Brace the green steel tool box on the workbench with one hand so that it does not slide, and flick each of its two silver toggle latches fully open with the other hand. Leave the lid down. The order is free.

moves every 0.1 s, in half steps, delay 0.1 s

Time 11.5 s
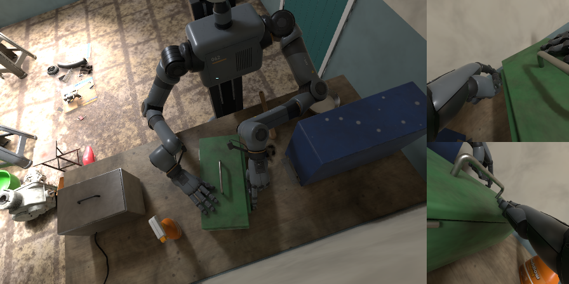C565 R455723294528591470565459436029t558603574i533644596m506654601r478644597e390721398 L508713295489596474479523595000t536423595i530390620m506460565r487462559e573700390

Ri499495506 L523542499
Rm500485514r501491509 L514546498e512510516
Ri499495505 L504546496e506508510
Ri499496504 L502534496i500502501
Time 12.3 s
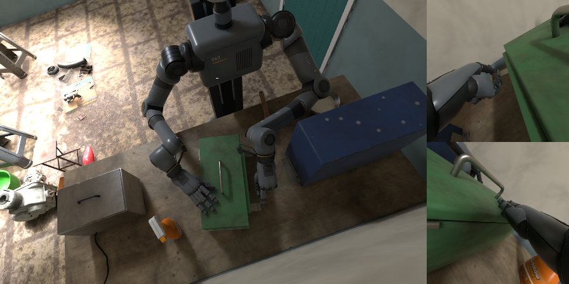C565 R455723294528591470565459436029t557603574i533643596m506653601r478644597e390721398 L515723295489596474478523595000t536423595i529390621m506460565r487462559e577702394

Ri499495506 L506438500i500499500
Ri499494506r501491509 L502432506
L502432514
Ri499495505 L502446517e510478494
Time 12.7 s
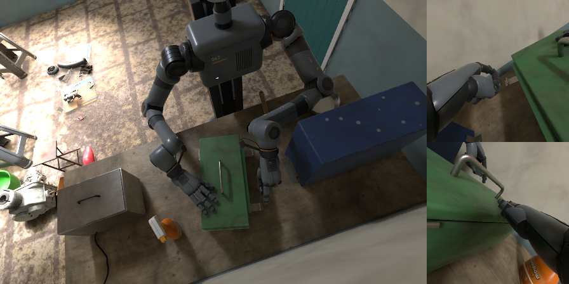C565 R455723294528591470565459436028t557603574i533643596m506653601r478644598e390721398 L516709297489596474478523595000t536423595i530390621m506460565r487462559e579698392

Ri499494506 L502464517e510482496
Rr501493507 L501478510
hold
hold
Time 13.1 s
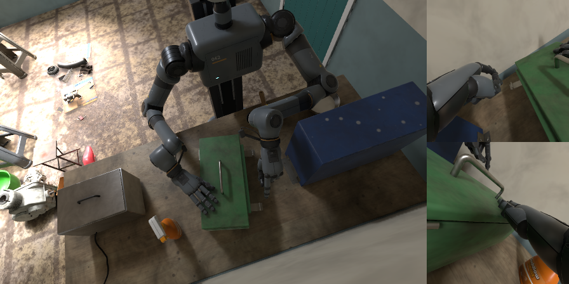C565 R455723294528591470565459436028t557603574i533643596m506653601r478644598e390721398 L517701301489596474478523595000t536423595i530390621m506460565r487462559e580695392

hold
Ri499494507r501493507 L499502496
Rm500485515
L499504493
Rr501493507
